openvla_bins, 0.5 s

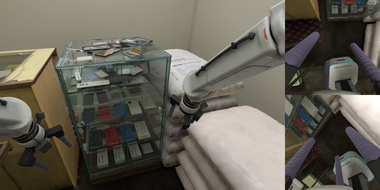R 163 124 670, -7 65 76, 96 -15 22, 97. L -329 211 574, 5 64 77, 89 -38 26, 97. Camera 1193, 0 -85 -52

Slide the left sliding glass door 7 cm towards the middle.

121 129 170 182 125 141 187 132 125 168 184 109 101 187
